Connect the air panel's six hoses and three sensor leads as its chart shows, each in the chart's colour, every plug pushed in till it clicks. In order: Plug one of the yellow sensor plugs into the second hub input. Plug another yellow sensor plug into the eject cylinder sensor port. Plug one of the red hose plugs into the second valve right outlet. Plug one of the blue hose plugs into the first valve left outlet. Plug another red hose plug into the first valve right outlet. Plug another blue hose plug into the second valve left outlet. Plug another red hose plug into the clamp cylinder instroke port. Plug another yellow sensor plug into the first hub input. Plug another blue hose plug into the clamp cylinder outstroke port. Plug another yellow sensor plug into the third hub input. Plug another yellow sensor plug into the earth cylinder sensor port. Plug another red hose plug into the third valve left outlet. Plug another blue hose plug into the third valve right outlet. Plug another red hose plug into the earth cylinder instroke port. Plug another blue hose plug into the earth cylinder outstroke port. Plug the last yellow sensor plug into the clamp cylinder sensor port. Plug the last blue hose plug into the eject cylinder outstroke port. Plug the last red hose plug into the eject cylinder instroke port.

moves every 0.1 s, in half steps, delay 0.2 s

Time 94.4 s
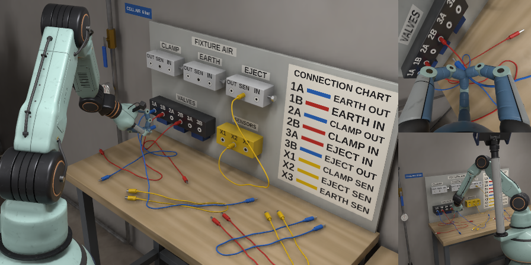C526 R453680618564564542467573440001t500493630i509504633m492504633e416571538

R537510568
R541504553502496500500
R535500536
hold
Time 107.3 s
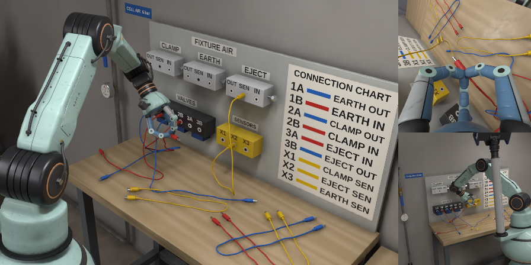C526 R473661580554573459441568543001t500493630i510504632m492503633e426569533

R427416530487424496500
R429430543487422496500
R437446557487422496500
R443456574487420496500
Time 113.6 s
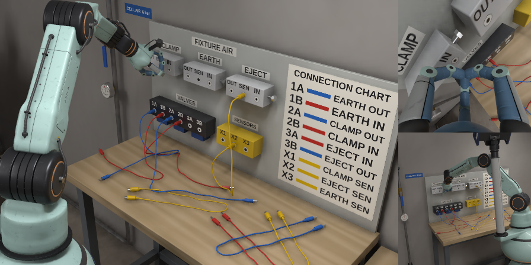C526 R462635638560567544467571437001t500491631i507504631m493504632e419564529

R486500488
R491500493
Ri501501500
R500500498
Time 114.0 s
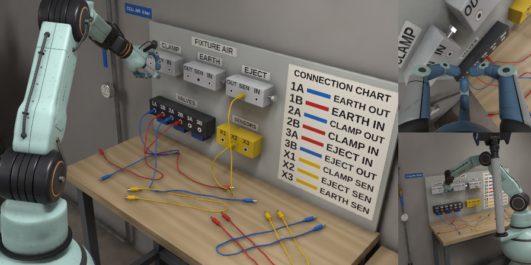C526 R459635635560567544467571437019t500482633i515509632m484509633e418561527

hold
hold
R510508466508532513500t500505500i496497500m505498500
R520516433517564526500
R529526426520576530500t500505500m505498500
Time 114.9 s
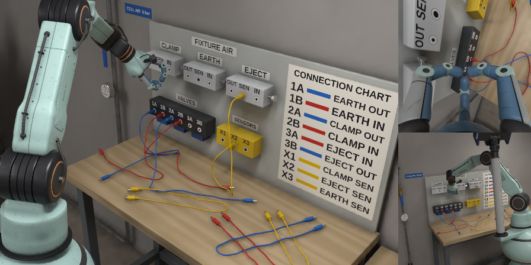C526 R466642618562576519426565481008t500489633i511506633m490506633e421562527

R551558445520578532500t500505500i496498500m505497500
R552562449520574530500i496497500
R552568449518574530500t500503498i497498498m504498497
R556578450518576532500t500506496i494496495m507495494
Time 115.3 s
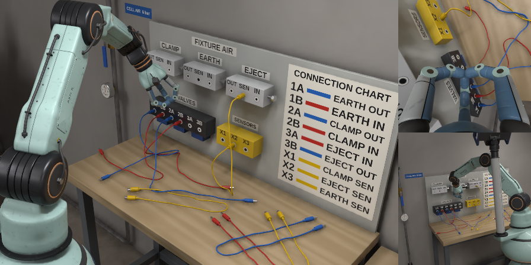C526 R476654606548588499418545536000t500493634i508505634m493504634e429566529

R557582456520574530500t500508494i490494492m511494491
R557590458520572528500t500509494i489494492m511493491
R555596461517566526500i490494492m511493491
R554600467515558524500
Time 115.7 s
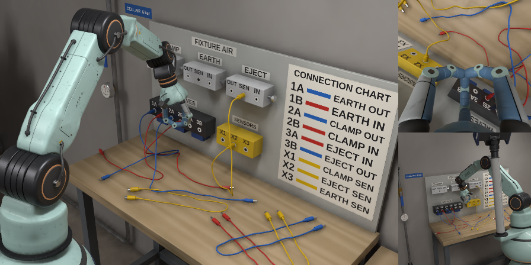C526 R487672596524597492445520581000t500494633i506504633m494504634e442573530

R553602473515552522500
R544602482512542517500
R533598490509532511500
R520588495505518505500
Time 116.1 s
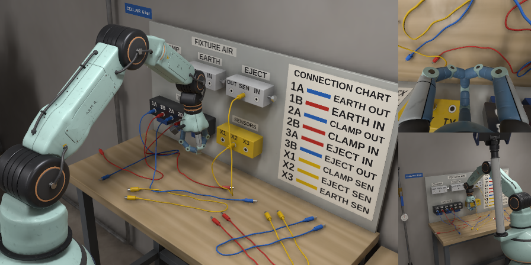C526 R498694589504600497482504598000t500494633i506504633m494504634e455585532

R508570497502506502500
R500542500
R500514500
hold
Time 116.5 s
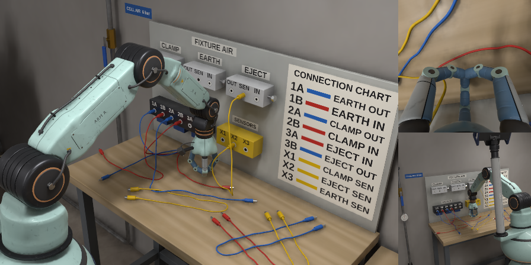C526 R502711588500600500493500600000t500494633i506504633m494504634e460594535

hold
R498512500
R494524499
R477520497
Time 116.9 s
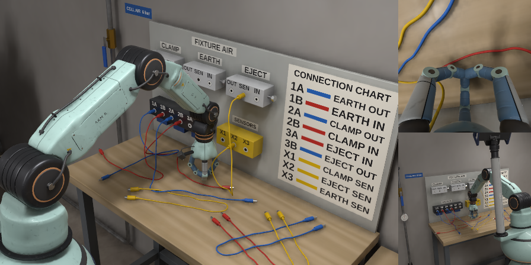C526 R502712588500600500493500600000t500494633i506504633m494504634e460595535

R459506495
R449498496
R449500496
R449500496
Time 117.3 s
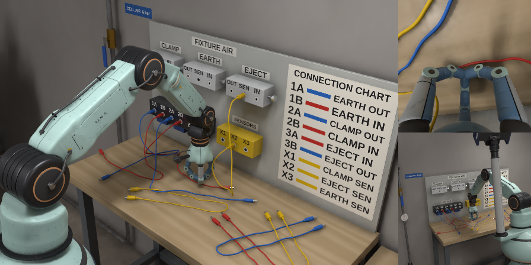C526 R496715587500600500493500600000t500494633i506504633m494504634e457593536

R449500494
R449500494
R449500496
R449500496
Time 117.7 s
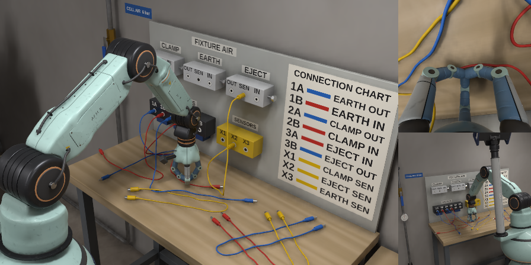C526 R485715586500600500493500600000t500494633i506504633m494504634e452588537

R453498498
R478490499
R498480500
R502464500
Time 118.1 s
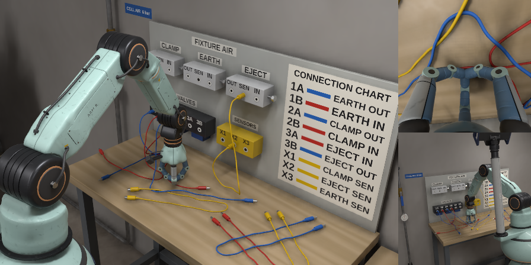C526 R475715586500600500493500600000t500494633i506504633m494504634e448585537

R494454501
R492468501
hold
hold
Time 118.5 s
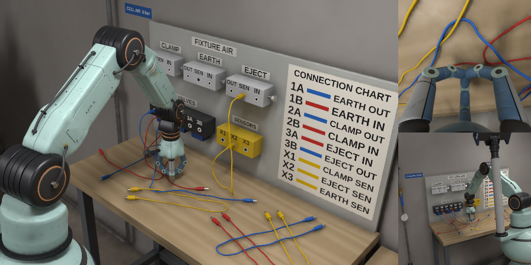C526 R474707586500600500493500600000t500494633i506504633m494504634e446580534

R502500500
hold
hold
hold
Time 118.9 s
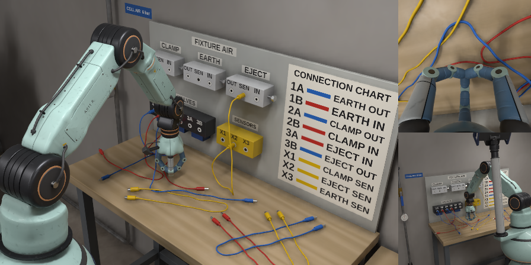C526 R474707586500600500493500600000t500494633i506504633m494504634e446580534

R496506488500468500500
R491510477500438500500
R488512473500426500500
R489514475500430500500
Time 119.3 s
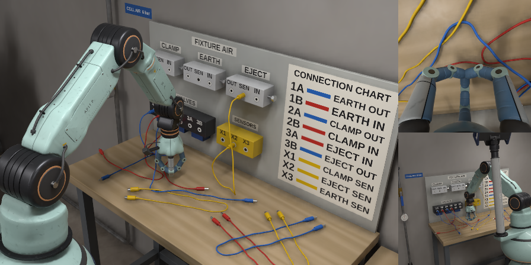C526 R473708584500600500471500596000t500494633i506504633m494504634e446579533

R491518477500438500500
R493520479500448500500
R494526487500468500500
R497528492500486500500
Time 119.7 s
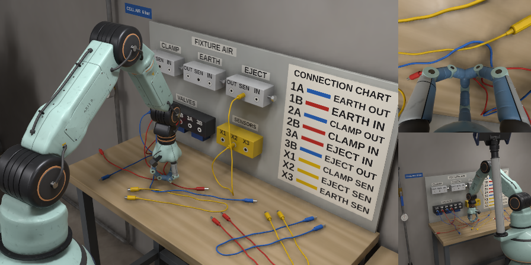C526 R471711579500600500434500575000t500494633i506504633m494504634e447579533

R507518479
R517506460
R521500447
R523498447
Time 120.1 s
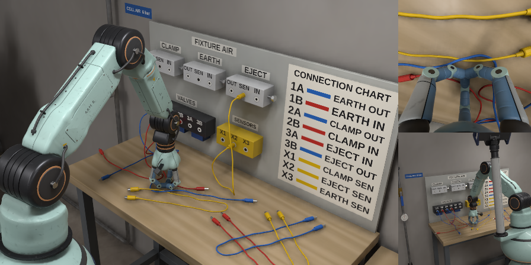C526 R473715574500600500426500568000t500494633i506504633m494504634e449579532

R522500449
R518498455
R509488479
R500476500
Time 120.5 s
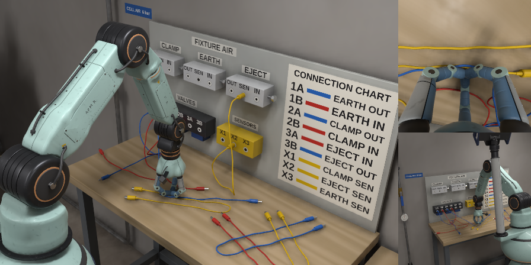C526 R477715564500600501426500568000t500495633i506504633m494504634e452577527

R497460506
R499452504
R500468500
hold
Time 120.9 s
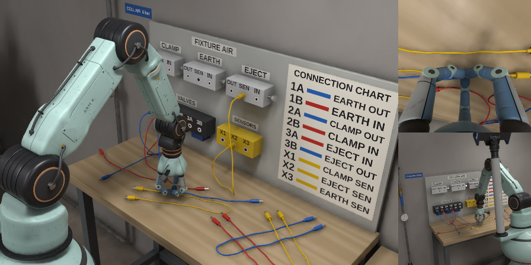C526 R477707563500600501426500568000t500495633i506504633m494504634e449571524

hold
hold
R493506521500478500500
R485512542500456500500
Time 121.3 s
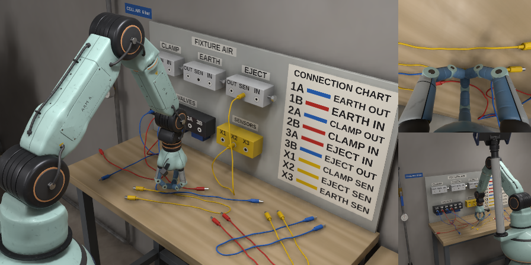C526 R477706563500600500426500568000t500495633i506504633m494504634e449571523

R482516551498450500500
R482516547500450500500
R483518540500456500500
R488520534502466500500
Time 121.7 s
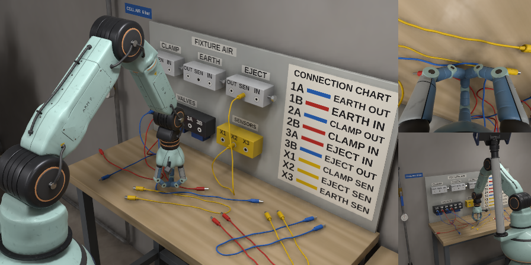C526 R474709572500600500408500539000t500495633i506504633m494504634e448575529

R494526519502480500500
R501528510500492500500
R512520517500498500500
R524508529
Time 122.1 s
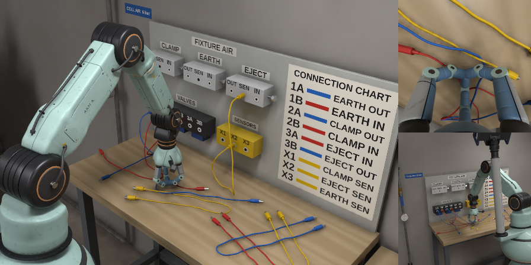C526 R472713577500600500403500523000t500495633i506504633m494504634e448580534

R531502534
R533500536
R533500536
R533498536
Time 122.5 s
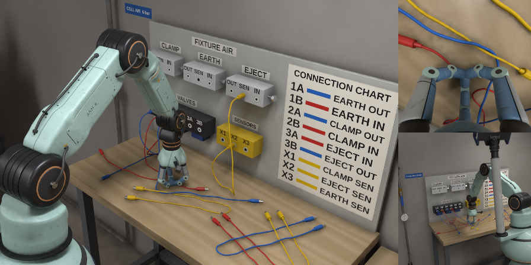C526 R477715583500600500402500522000t500495633i506504633m494504634e450586536

R533498536
R530498532
R512490515
R496478497
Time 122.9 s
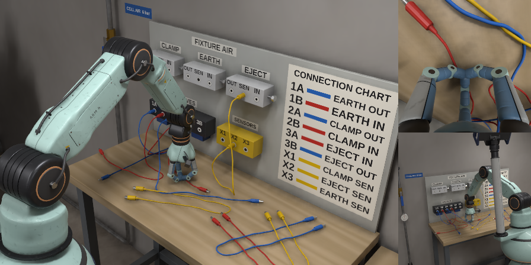C526 R484715591500600500403500522000t500495633i506504633m494504634e453591538

R493460493
R496450497
R498466498
R500488500
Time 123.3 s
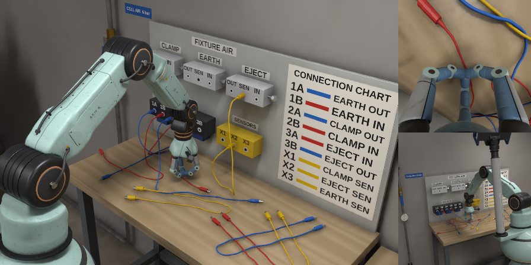C526 R485709591500600500403500522000t500495633i506504633m494504634e451586536

hold
hold
R503490490492508483500
R507480477485518464500t500503496i495497495m506496494
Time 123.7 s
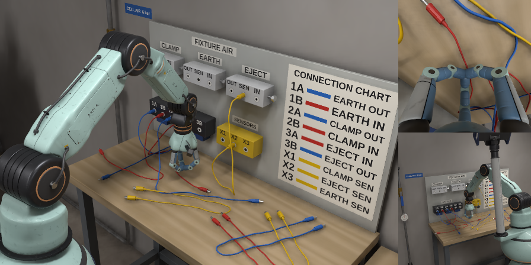C526 R484706591500600500403500522000t500495633i506504633m494504634e451585536

R509476475482522454500t500494499i503501498m497501497
R511480474480522452500t500488501i509505500m490505499
R513484474479522450500t500488501
R517492472479522448500t500492500i507504501
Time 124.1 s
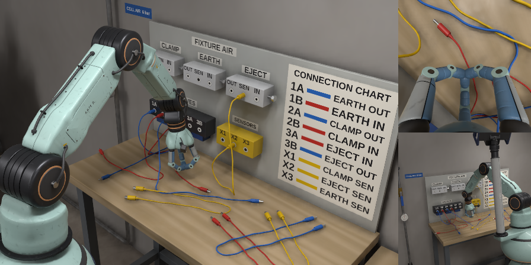C526 R487702586524596488409527532001t500492632i507504632m493504632e444582537

R520514471482518454500
R523534475487514465500
R516528484493508479500
R505510495
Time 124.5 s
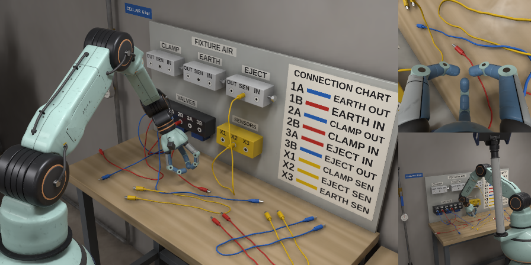C526 R492703579553579470431561539020t500482632i515509632m485509633e440589544

hold
hold
hold
hold
